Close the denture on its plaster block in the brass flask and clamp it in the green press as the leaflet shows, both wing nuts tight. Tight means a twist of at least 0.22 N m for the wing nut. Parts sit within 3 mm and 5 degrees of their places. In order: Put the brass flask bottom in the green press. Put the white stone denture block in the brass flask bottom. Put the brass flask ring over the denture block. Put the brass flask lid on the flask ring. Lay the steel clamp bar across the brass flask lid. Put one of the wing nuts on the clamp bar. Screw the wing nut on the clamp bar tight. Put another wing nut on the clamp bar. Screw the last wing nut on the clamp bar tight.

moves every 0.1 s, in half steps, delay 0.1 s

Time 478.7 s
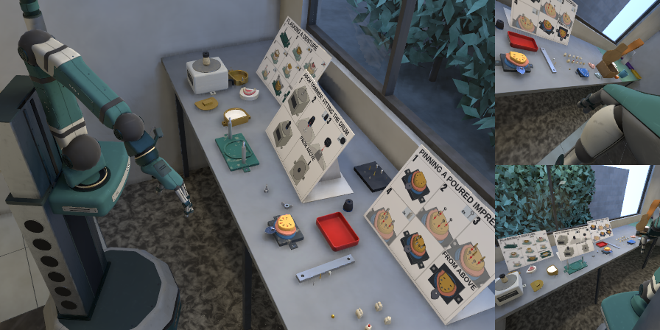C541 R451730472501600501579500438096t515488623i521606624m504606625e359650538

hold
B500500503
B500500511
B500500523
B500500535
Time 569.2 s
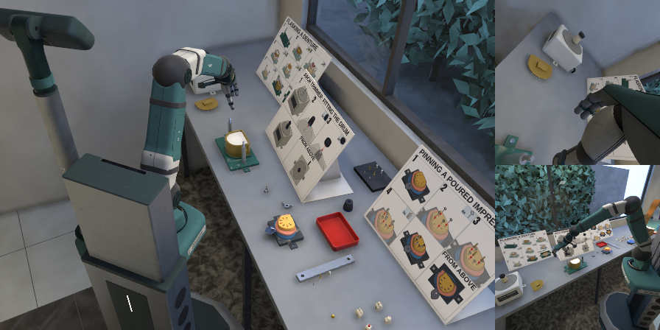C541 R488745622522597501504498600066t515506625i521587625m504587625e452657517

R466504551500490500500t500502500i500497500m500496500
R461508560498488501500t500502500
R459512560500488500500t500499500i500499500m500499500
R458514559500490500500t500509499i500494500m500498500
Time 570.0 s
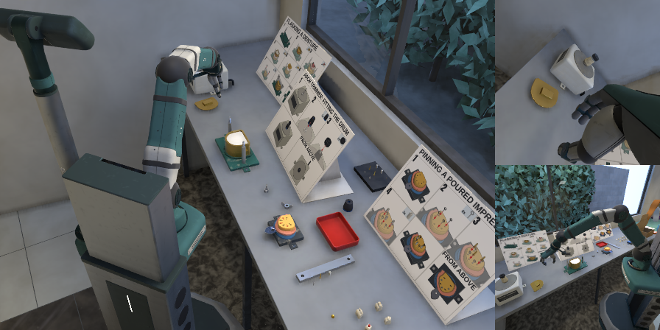C541 R472749645523597502490500600042t515518624i521575625m504577625e451667534

R463528555502492499500
R465532556502492499500
R465536556502494499500
R470544552502496499500
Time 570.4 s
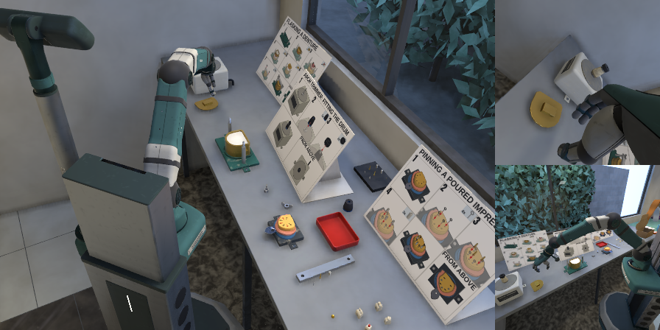C541 R464755657523597503484500599046t515517624i521577625m504577625e449676545

R476552543502496499500
R481558535500496500500
R485558529
R489546521
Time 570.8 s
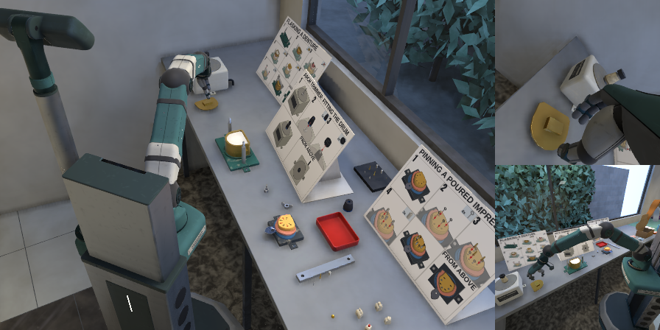C541 R459766667523597504480501598046t515517624i521577625m504578625e448688554

R494530513502498499500
R498514505
R499504503
hold
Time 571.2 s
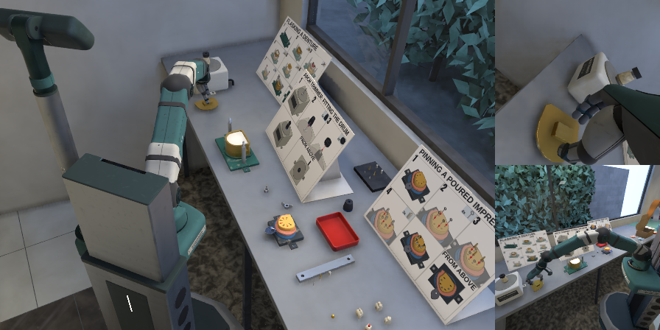C541 R457774671523597504479500598046t515517624i521577625m504578625e447694557

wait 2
R502502499
R502506499
R502508499
R501508502
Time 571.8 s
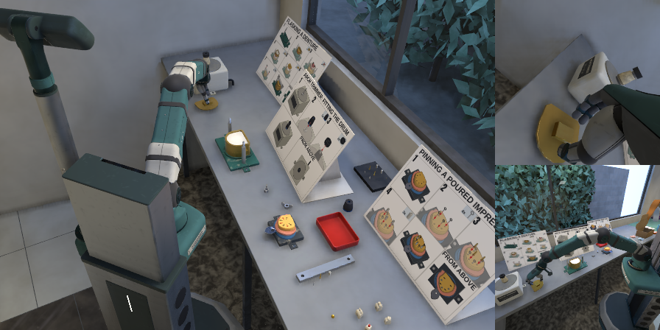C541 R457774671523597505479500598046t515517624i521577625m504578625e447695557

R501508502
R502508499
R502508499
R500506500
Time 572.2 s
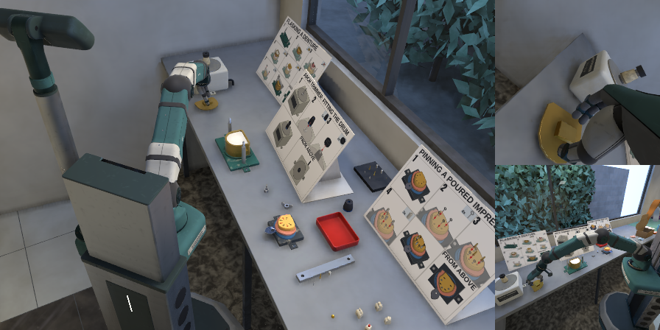C541 R458776671523597505479500598046t515517624i521577625m504578625e447695558

R500506500
R500508500
R500508500
R500508500
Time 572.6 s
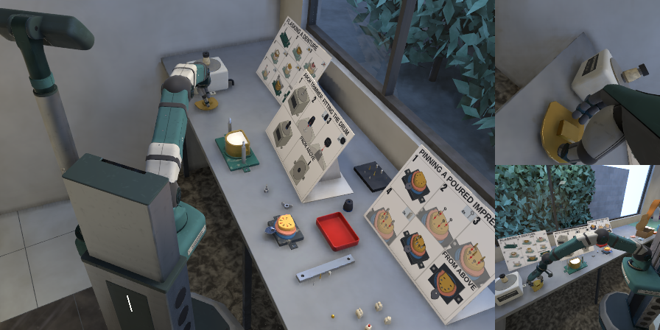C541 R458778671523597505479500598046t515517624i521577625m504578625e448696558

R500508500
R500508500
R502500499
hold
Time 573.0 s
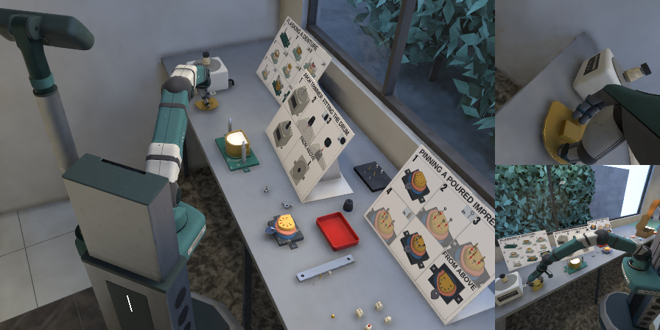C541 R458779671523597505479500598046t515517624i521577625m504578625e447697558

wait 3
R500500500
Rt500505500i500495500m500495500
hold
R502500499t500505500i500495500
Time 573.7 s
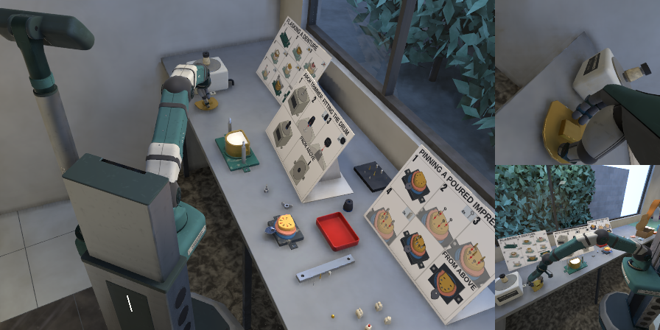C541 R458779671523597505479500598041t515519625i521575626m504575625e448697558

Rt500505500i500495500m500495500
Ri500495500
Rt500504500i500495500m500495500
Rt500504500i500494500m500501500
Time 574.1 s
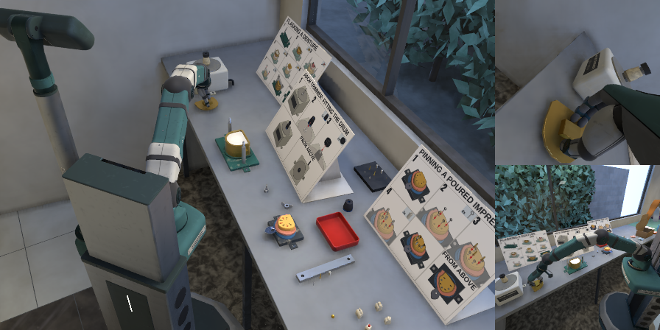C541 R458779671523597505479500598031t516524625i521569626m504571625e448697558

Rt500505500i500494500m500501500
Rt499505500i500494500
Rt499505500i500499500
Rt500504499i500495499m500498500
